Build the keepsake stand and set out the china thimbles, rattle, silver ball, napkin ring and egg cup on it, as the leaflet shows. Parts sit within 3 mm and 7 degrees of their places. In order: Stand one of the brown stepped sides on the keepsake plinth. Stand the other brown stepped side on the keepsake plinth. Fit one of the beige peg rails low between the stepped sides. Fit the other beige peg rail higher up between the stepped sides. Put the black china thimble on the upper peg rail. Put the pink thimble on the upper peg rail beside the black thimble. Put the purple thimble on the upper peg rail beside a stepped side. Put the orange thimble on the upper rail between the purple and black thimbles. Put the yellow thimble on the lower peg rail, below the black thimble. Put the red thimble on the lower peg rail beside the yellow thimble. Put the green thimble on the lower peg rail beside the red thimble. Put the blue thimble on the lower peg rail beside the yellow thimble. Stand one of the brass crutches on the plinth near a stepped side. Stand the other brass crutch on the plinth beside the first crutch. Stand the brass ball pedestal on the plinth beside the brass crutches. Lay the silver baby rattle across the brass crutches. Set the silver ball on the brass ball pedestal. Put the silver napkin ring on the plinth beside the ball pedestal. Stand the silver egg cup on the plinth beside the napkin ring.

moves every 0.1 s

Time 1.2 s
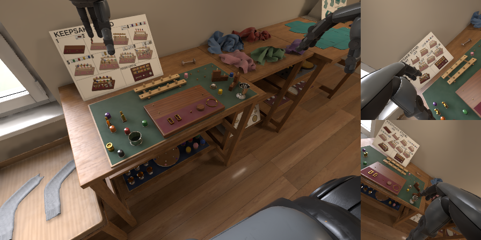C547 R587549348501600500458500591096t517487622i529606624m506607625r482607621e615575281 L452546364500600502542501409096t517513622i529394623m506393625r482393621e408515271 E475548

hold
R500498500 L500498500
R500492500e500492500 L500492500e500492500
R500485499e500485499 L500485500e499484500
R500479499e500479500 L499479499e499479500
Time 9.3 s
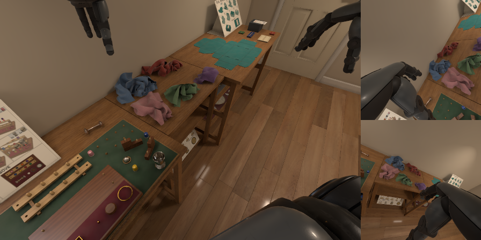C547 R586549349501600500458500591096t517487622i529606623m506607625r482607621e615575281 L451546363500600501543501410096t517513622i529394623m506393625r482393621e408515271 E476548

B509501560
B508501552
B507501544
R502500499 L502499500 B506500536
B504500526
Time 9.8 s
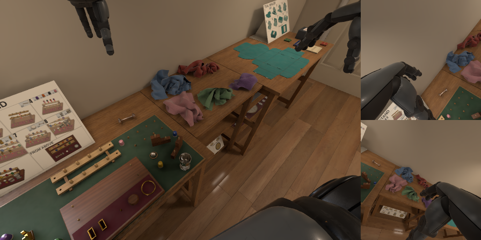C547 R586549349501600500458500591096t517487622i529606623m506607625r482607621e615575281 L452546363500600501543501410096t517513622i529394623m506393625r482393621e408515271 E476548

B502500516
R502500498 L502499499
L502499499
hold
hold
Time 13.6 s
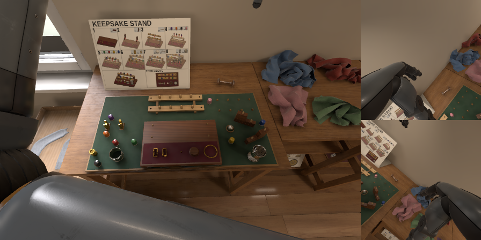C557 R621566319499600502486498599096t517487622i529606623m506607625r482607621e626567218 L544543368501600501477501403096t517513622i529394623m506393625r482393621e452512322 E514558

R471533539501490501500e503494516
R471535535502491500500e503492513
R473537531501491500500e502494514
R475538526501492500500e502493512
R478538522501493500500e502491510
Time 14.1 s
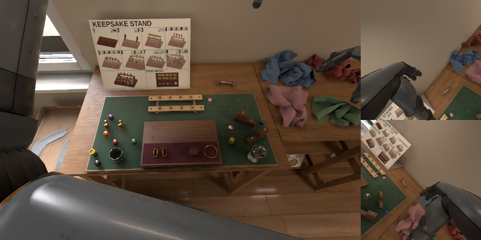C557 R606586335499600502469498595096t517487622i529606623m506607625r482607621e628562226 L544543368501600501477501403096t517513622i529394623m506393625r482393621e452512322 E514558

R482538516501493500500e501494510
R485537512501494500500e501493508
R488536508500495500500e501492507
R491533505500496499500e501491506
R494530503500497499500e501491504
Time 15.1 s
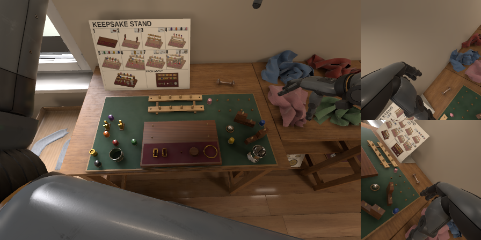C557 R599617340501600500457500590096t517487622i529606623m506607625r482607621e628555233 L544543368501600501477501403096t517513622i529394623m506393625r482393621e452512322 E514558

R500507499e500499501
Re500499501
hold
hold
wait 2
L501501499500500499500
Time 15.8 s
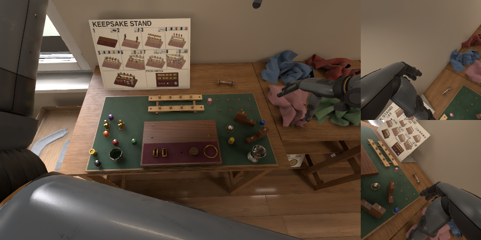C557 R599618340501600500457500590096t517487622i529606623m506607625r482607621e629554233 L544543368501600501477501403096t517513622i529394623m506393625r482393621e452512322 E514558

L504503497498500497500
L509505493495499494500
L515508489492499490500e499505502
L521510484490498485500e498506503
L525511480486497482500e497510504
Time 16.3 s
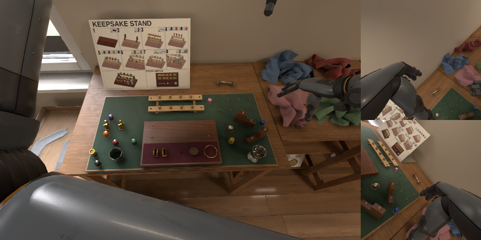C557 R599618340501600500457500590096t517487622i529606623m506607625r482607621e629554233 L551546363516598490479494402096t517513622i529394623m506393625r482393621e452514323 E514558

L529510475481495479500e497513505
L531508471477493476500e496516506
L533503469472490473500e496519507
L533497468466487471500e495521507
L531490469460485471500e494521506
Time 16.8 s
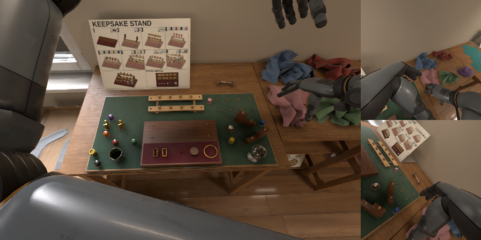C557 R599617340501600500457500590096t517487622i529606623m506607625r482607621e629554233 L570548346561567457483458411096t517513622i529394623m506393625r482393621e450523326 E514558

L528484475454482471500e493523506
L524478483448479472500e493526506
L519476494442477474500e492528505
L513479507436475476500e493530504
L508487519429474479500e494532503
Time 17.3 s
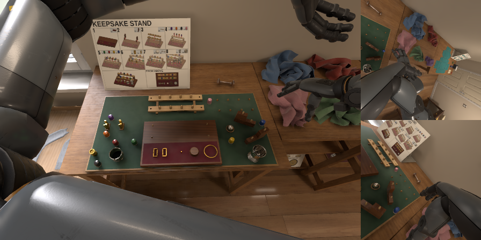C557 R599617340501600500457500590096t517487622i529606623m506607625r482607621e629554233 L584535339593481468473407477096t517513622i529394623m506393625r482393621e447536329 E514558

L503500530423475483500e495537502
L500518538420476487500e497539500
L498537541418477490500e500538499
L496555540415477491500e500539497
L494571534414477493500
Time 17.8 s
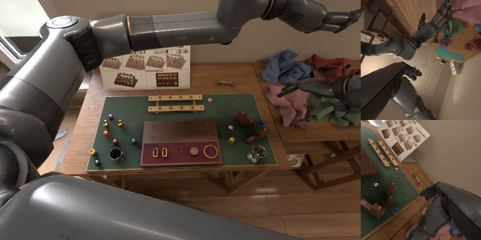C557 R599618340501600500457500590096t517487622i529606623m506607625r482607621e629554233 L584547361580481557440466572096t517513622i529394623m506393625r482393621e446555329 E514558

L491585524414477496500
L488592511416475497500
L483592501420472500500
L476582497430469503500e494528490
L469563499446468506500e491520491
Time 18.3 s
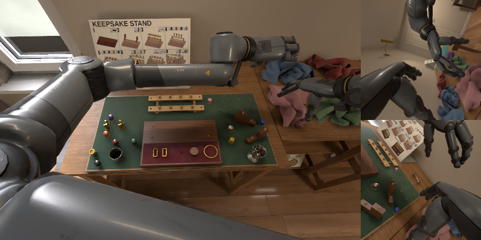C557 R599617340501600500457500590096t517487622i529606623m506607625r482607621e629554233 L575596368548574546414550508096t517513622i529394623m506393625r482393621e444574324 E514558

L465541504462469507500e490512494
L462526508473471508500
L461518509480472509500
L462513509484473508500
L464510507486475507500
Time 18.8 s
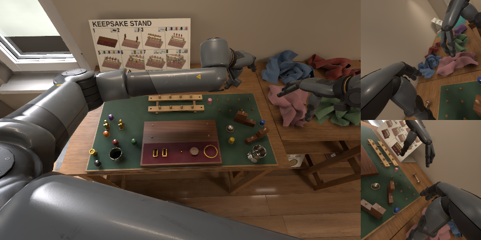C557 R599617340501600500457500590096t517487622i529606623m506607625r482607621e629554233 L553613371519596519425527440096t517513622i529394623m506393625r482393621e439579321 E514558

L465508504488477507500
L469505503491479506500
L471505502493481505500
L475503501494484505500
L479502500495487504500
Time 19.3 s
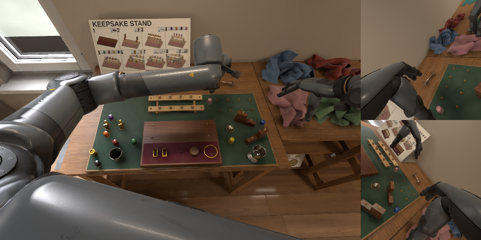C557 R599617340501600500457500590096t517487622i529606623m506607625r482607621e629554233 L536617371505600505452507413096t517513622i529394623m506393625r482393621e435581320 E514558

L484501500496490503500
L488501500498492503500
L493500500499495502500
L497500500
hold
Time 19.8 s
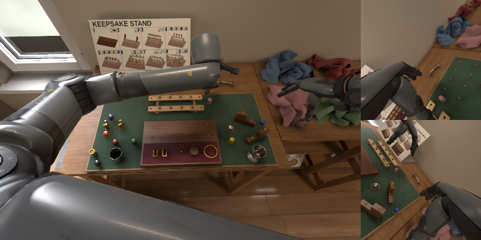C557 R599617340501600500457500590096t517487622i529606623m506607625r482607621e629554233 L530617371501600501463501407096t517513622i529394623m506393625r482393621e434581319 E514558

hold
L507502496t500497501i500503501m500504500r500504500
L515504490t500491502i499509501m500510500r501509500
L525506484t500489501i499511501m500512500r501512500e519503502
L533508480t500489501i499512500m500512500r501512500e526503502
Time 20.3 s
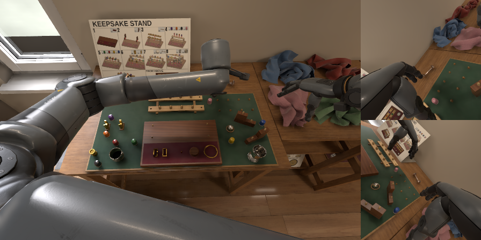C557 R599617340501600500457500590096t517487622i529606623m506607625r482607621e629554233 L538619366501600501463501407082t517503624i528405625m506404625r483404621e439582320 E514558

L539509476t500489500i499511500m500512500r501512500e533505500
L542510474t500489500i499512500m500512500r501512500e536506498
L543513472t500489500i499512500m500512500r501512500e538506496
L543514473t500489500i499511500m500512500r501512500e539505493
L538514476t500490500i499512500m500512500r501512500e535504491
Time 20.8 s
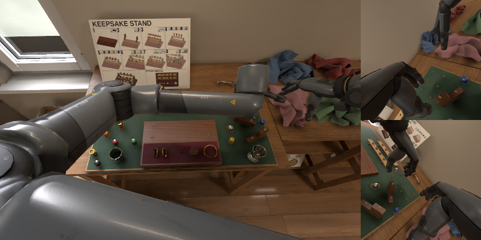C557 R599617340501600500457500590096t517487622i529606623m506607625r482607621e628554233 L561626352501600501463501407046t517486624i526423625m506423625r485423621e459585318 E514558

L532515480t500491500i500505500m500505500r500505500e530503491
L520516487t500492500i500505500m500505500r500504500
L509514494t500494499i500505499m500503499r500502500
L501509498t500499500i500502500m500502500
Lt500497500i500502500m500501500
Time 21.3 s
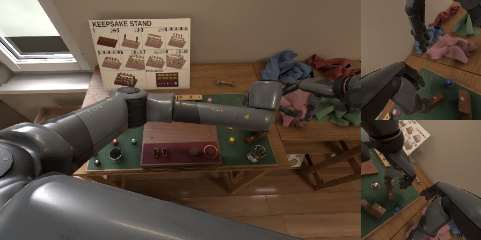C557 R599618340501600500457500590096t517487622i529606623m506607625r482607621e629554233 L568633347501600501463501407030t517477624i526431625m506430624r485429621e468587315 E514558

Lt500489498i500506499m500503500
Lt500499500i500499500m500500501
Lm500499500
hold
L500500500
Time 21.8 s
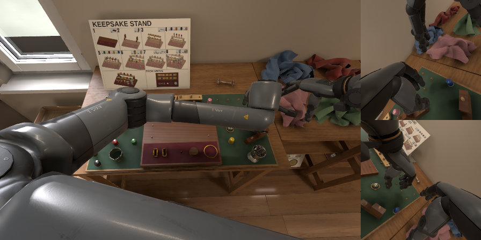C557 R599618340501600500457500590096t517487622i529606623m506607625r482607621e629554233 L568633348501600501463501407029t517475624i526430625m506430624r485429621e468587315 E514558

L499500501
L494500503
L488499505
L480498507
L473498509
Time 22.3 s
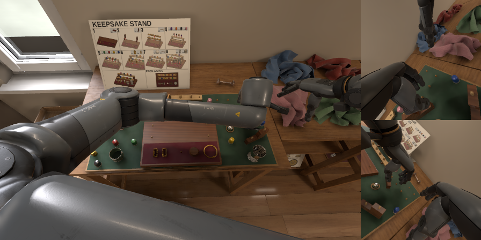C557 R599618340501600500457500590096t517487622i529606623m506607625r482607621e628554233 L562632350501600501463502407029t517476624i526430625m506430624r485429621e463588316 E514558

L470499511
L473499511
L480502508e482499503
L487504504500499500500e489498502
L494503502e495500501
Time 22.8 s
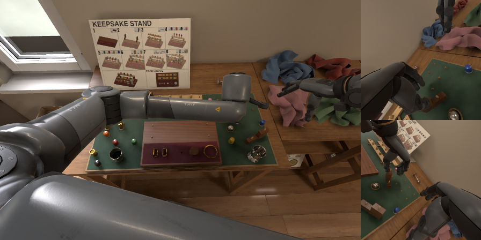C557 R599618340501600500457500590096t517487622i529606623m506607625r482607621e629554233 L551633354502600501464502407029t517476624i526430625m506430624r485429621e451588317 E514558

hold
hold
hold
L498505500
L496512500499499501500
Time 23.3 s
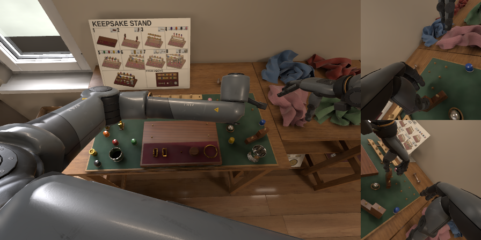C557 R599617340501600500457500590096t517487622i529606623m506607625r482607621e629554233 L550634354501600501464501407029t517476624i526430625m506430624r485429621e450588317 E514558

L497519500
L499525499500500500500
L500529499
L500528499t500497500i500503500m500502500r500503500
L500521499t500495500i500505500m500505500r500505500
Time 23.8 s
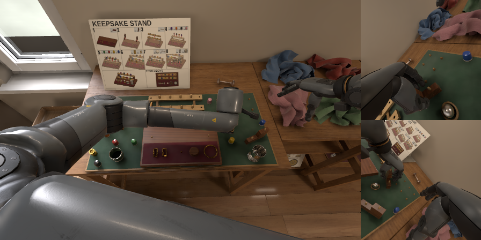C557 R599617340501600500457500590096t517487622i529606623m506607625r482607621e629554233 L550648354501600500464501407026t517474624i525432625m506431624r485431621e451593314 E514558

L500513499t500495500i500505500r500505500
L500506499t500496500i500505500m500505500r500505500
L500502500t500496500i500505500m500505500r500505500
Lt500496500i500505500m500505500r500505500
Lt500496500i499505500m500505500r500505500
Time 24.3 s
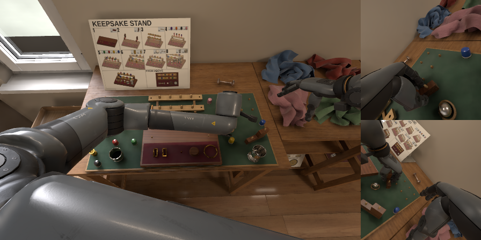C557 R599617340501600500457500590096t517487622i529606623m506607625r482607621e629554233 L550651354501600501464501407014t517469624i525439625m506439625r486439621e451594313 E514558

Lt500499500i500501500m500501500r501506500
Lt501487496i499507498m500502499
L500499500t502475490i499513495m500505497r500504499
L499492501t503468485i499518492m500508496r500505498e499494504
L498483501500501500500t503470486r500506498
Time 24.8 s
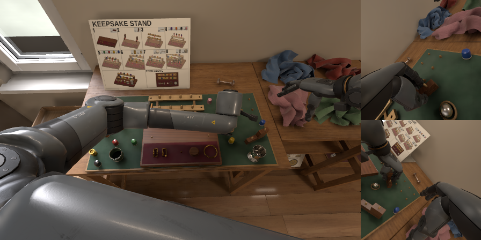C557 R599617340501600500457500590096t517487622i529606623m506607625r482607621e628554233 L550648354501600501464501407010t517466623i525439625m506440624r486442622e451593313 E514558

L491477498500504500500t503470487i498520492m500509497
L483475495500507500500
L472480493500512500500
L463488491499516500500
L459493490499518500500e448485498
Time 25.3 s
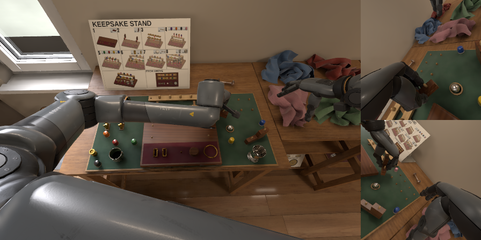C557 R599618340501600500457500590096t517487622i529606623m506607625r482607621e629554233 L536639351501600501446501416010t517466623i525440625m506441625r486442622e435589315 E514558

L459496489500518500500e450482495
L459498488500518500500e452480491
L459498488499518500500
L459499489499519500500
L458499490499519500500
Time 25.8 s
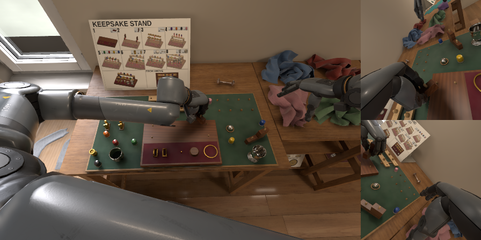C557 R599618340501600500457500590096t517487622i529606623m506607625r482607621e629554233 L514637344502600500420502440010t517466623i525440625m506441625r486442622e409577309 E514558

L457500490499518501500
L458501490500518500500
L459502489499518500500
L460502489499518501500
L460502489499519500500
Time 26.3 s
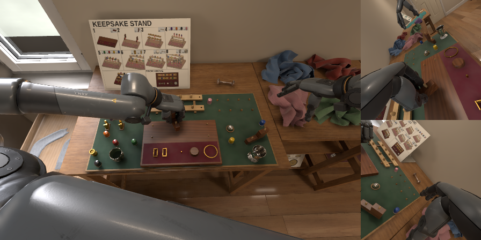C557 R599617340501600500457500590096t517487622i529606623m506607625r482607621e629554233 L492638338501600500405501470010t517466623i525440625m506441625r486442622e392558301 E514558

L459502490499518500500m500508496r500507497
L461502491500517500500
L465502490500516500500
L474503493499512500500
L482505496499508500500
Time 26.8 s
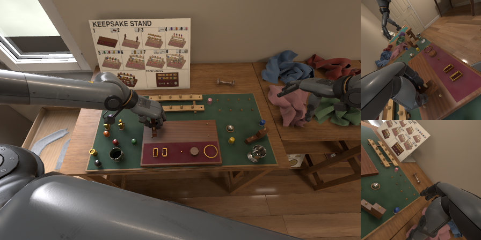C557 R599617340501600500457500590096t517487622i529606623m506607625r482607621e629554233 L475639333502600500400502497010t517467623i525440625m506441624r487443621e387544294 E514558

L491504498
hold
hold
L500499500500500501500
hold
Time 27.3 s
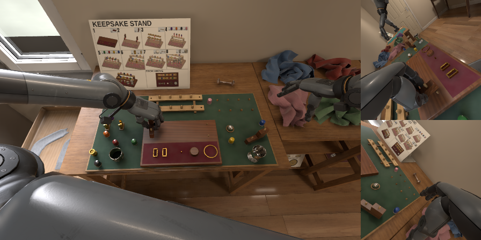C557 R599617340501600500457500590096t517487622i529606623m506607625r482607621e629554233 L474640332501600499400501499010t517467623i525440625m506441624r487443621e386543293 E514558

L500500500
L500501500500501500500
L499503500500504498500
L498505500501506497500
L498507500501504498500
